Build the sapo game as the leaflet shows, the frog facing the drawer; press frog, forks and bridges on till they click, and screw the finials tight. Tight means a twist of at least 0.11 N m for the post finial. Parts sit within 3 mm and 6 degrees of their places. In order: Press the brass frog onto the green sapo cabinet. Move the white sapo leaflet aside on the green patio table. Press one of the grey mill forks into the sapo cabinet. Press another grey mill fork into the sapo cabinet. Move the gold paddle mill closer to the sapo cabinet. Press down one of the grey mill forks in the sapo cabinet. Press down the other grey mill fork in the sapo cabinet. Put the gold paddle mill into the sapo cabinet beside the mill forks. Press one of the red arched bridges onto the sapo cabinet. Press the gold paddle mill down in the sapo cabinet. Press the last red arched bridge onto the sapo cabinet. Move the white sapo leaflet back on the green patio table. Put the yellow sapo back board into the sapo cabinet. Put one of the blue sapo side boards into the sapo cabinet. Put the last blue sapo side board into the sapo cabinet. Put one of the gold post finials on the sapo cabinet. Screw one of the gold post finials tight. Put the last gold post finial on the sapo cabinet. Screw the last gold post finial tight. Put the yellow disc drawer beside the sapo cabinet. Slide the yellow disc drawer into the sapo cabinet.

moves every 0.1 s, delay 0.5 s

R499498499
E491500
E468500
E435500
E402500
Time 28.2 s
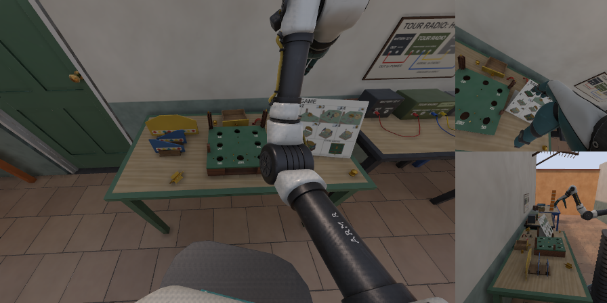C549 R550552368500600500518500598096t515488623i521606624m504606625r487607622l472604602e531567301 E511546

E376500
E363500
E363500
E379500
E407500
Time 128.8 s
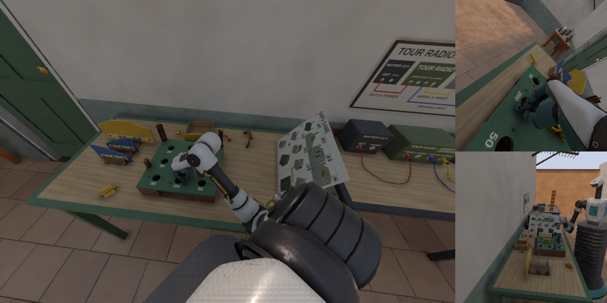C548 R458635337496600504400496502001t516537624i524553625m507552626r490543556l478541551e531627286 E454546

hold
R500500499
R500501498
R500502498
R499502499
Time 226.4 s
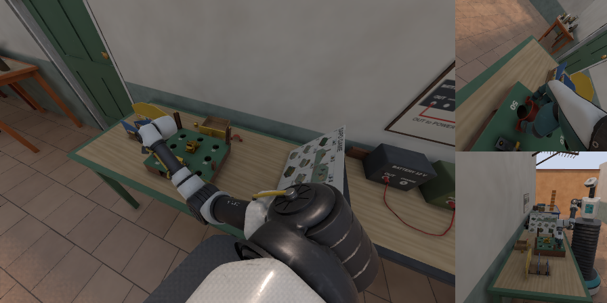C548 R423636367507600505407505537028t514516624i516574626m506545562r490543556l478542551e487610297 E454546

R501497497503502501500
R501495496505505503500
R501496496504505503500
R500498497
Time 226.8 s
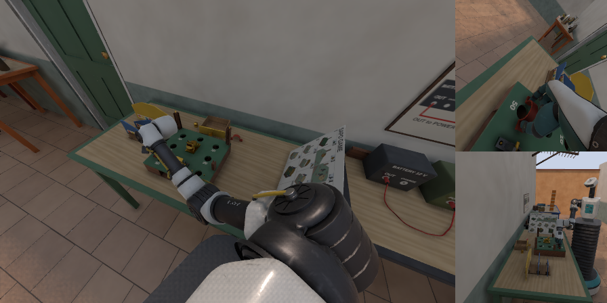C548 R423636367507600505407504537028t514516624i516574626m506545562r490543556l478542551e487610296 E454546

R500500498
R499502499
R500502499
R500501499
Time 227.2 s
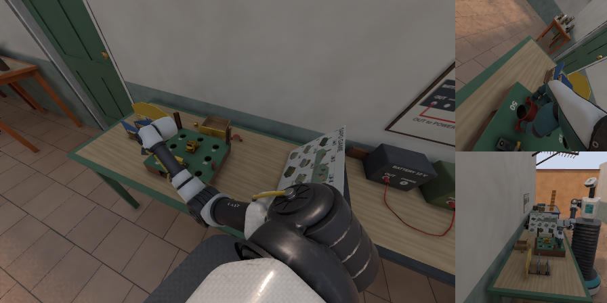C548 R423636366505599509409501541028t515516624i516574626m506545562r490543556l478542551e488613293 E454546

R500501499
R500502498
R500502498
Rt504518497i501483496
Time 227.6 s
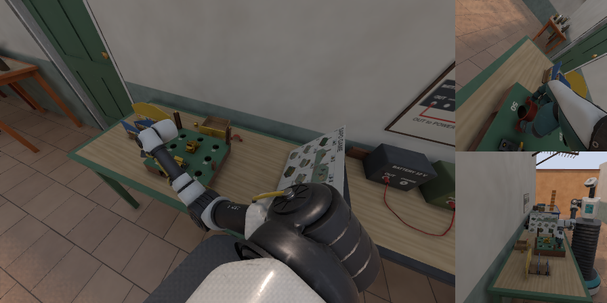C548 R423636366504599509409500542028t515516624i516574625m506545562r490543556l478542551e488613293 E454546

hold
hold
R500498498t502511498i501490498
R499497498t500502500i500498500
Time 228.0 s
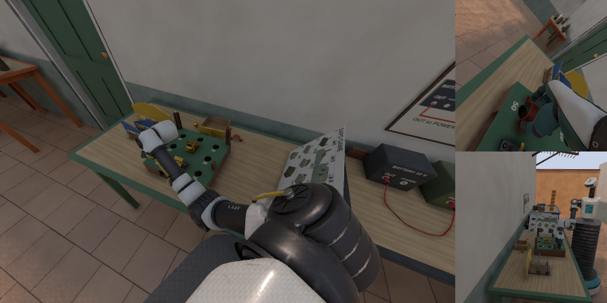C548 R423637366504599509409500542028t514516624i516574625m506545562r490543556l478542551e488613292 E454546

R499496498t500498500i500502500
R499494498t500496500i500504500
R499484497t501493500i501509500m500499502r500499502l500499501
R500473496t501492500i500510500m500499505r500497503
R501462496501499500500t501496500i500506500m500499506r500498506l501498505
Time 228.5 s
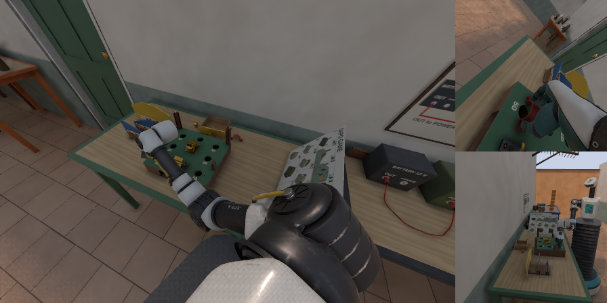C548 R423637366504599509409500542029t514516624i515574625m506545562r490543556l478542551e488613292 E454546

R503457496501497500500m500500506r500499504l501499504
R508465495501491500500m500500506r500500503l501499506
R513477494502486501500m500500505r500500502
R517490493503483501500r500500502l500499504
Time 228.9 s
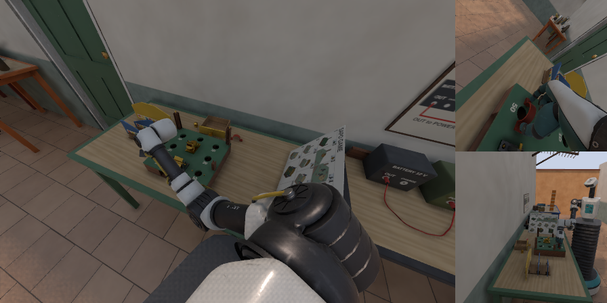C548 R423632365504599509409500542040t514509624i515583626m506544565r490541557l478541551e486612293 E454546

R517495492503482501500r500500502l500500502
R517497492502482500500m500500501r500500502l500500501
R517498492502482500500r500500502
R516498492503482501500
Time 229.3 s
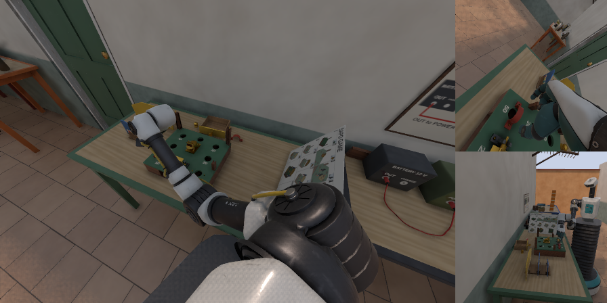C548 R426619364502599512405498532041t515508624i515585626m506544572r490540562l479539558e486610296 E454546

R517499492503482501500
R517498493502483501500
R518498493502482501500
R517499493502482501500
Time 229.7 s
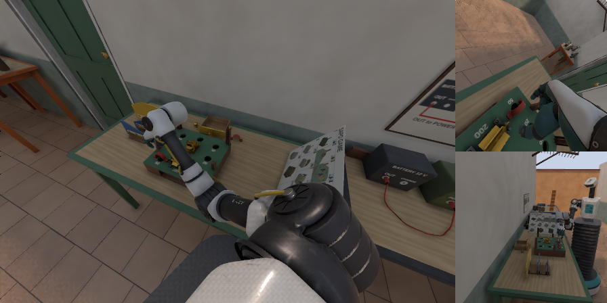C548 R432618361498599516400497507041t515508624i515585626m506544574r490540565l478539560e494613300 E454546

R516499493502483501500
R515500493502483501500
R514501494502485501500
R510509495502489500500
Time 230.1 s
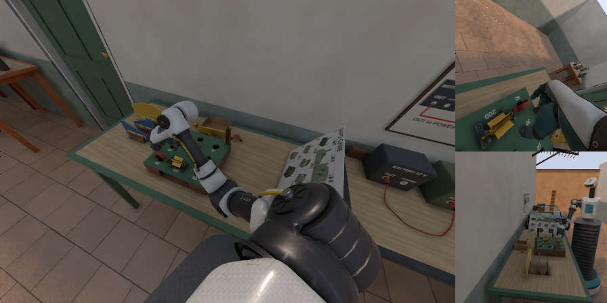C548 R439618359492598519402496481041t515508624i515585626m506544574r490540566l479539560e505615305 E454546

R505515496501494500500
R501512497500497500500
hold
R500499499
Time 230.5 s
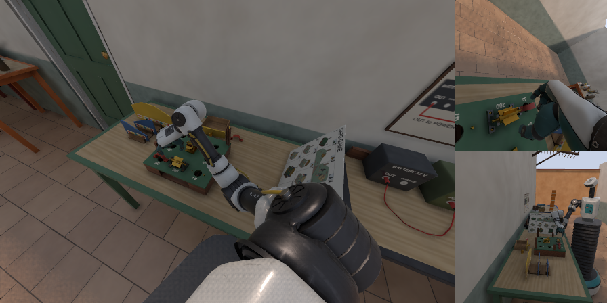C548 R445618357486597520409496458041t515508624i515585626m506544574r490540566l479539560e515614309 E454546

hold
hold
R500500500t500512500i500489500
R500502501500500501500
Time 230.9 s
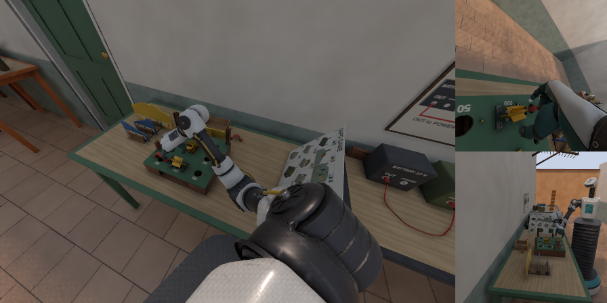C548 R446623356485597520412496453041t515508624i515585626m506544574r490540566l479539560e518616308 E454546

R500503500t500511500i500489500
R500504500t500509500i500487500
R500504500t500508500i500487500
R500505499t500509500i501487500
R501503499t501510500i501493500
R501501499t501501500i501496499
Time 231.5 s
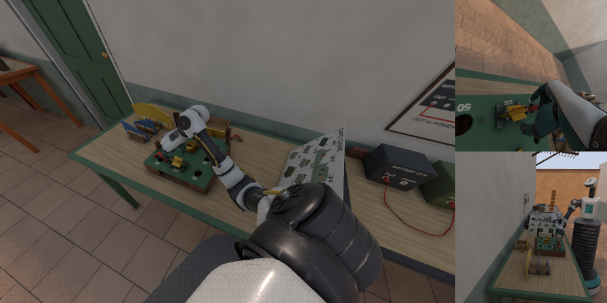C548 R446624356484597520412495453029t515516624i515577626m506544574r490540566l479539560e518616308 E454546

R500500499t501506498i502491497m500500499r500500499l500500499
Rt500501500i500498500m500499500r500500501l501500500
Rt500507498i500495498m500500499r500500499l500500499
R500498498t500511497i501491497m500500497r500500497l500500497
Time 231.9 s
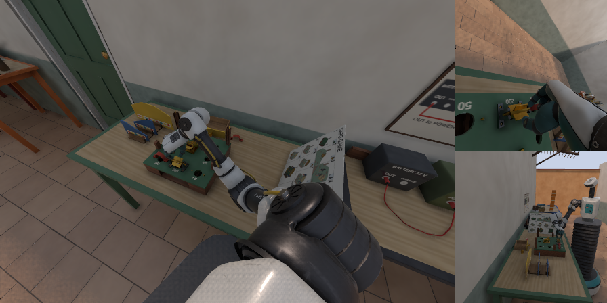C548 R446626357484597520412495453009t515528624i515561626m506544574r490540566l479539560e519616307 E454546

Rt500499500i500502500m500500501r500500501l500500501
Rt500502500i500499500m500499500r500501500l501500500
R500500498t500497502i499508502m500500502r500500502l500500502
R500501498t500502500i500499500m499500500
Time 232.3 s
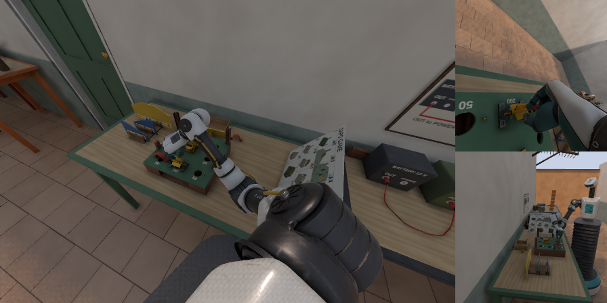C548 R446627357484597520412495453001t516533624i517555625m506543574r490540566l479539559e519616307 E454546

R499501497t501508498i501493498m500500497r500500498l500500498
R499500497t499499501i499503501m500500501r500500501l501500500
R500500497
R500500497t499496501
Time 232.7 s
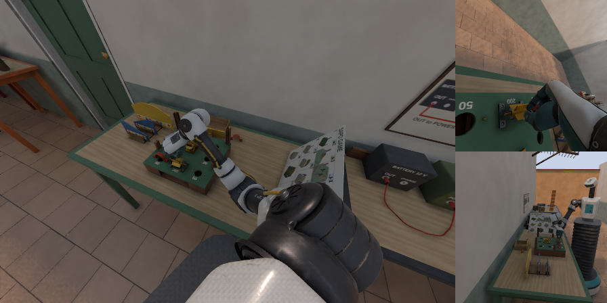C548 R446627357484597520412495453000t515537623i517552624m507543573r490540565l479539559e519616307 E454546

Rl500500501
R499499498
R499500498
Ri500502500
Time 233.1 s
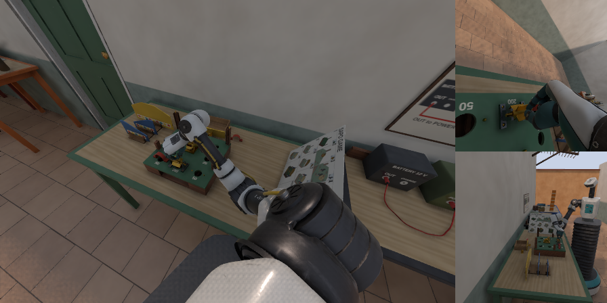C548 R446628356484597520412495453000t515538624i516554624m506543573r490540565l479539559e519617306 E454546

R500498499
hold
Rt500498501i499503501
hold
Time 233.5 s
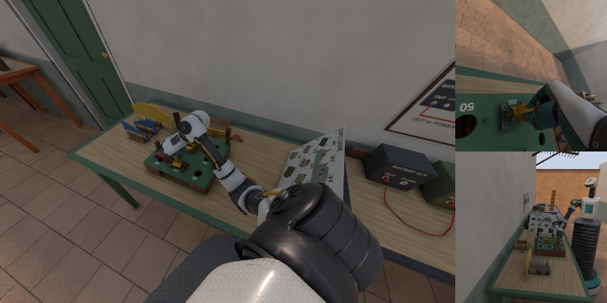C548 R446628356484597520412495453000t515536624i516557625m506544575r490540566l479539560e519617306 E454546

hold
hold
R500497499t500497501
R500495499
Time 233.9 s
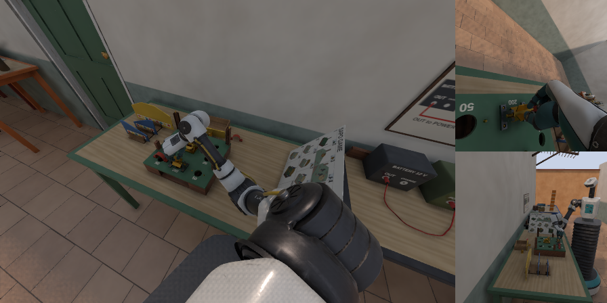C548 R446628356484597520412495453000t515536624i516558625m506544575r490540566l479539560e519617306 E454546

R500492499
R500489499t500500499i500499500
R500484498
R500481498t500501500
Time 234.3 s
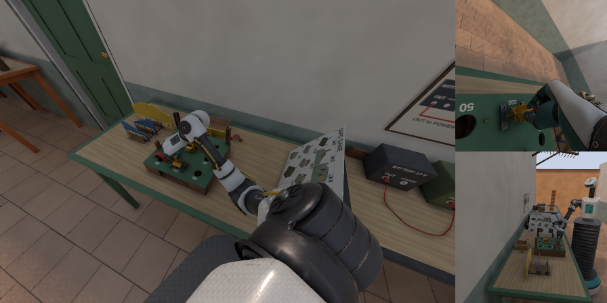C548 R446628356484597520412495453000t515536624i516558625m506544575r490540566l479539560e519617306 E454546

R500479499t500501500
R501479500
R501485499
hold
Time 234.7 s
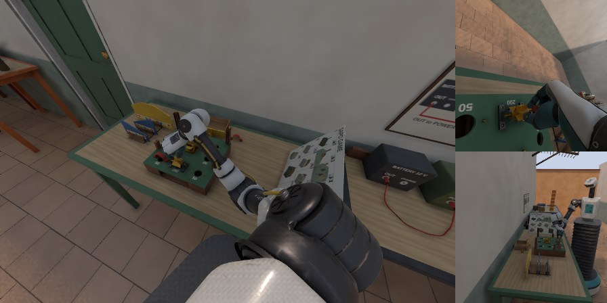C548 R446625356484597520412495453002t515534625i516559626m506544575r490540566l479539560e518616308 E454546

hold
hold
hold
hold
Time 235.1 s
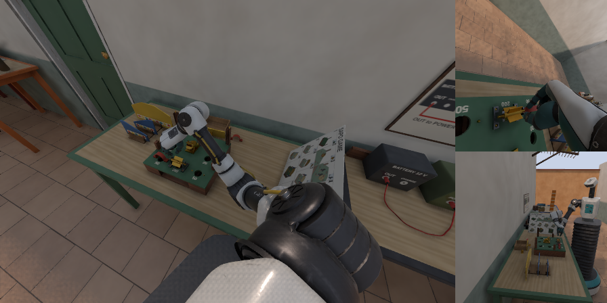C548 R446618356484597520412495453001t515535624i516559626m506544575r490540566l479539560e518614311 E454546

hold
R499499499
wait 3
R500499498
R501501498
R501503499
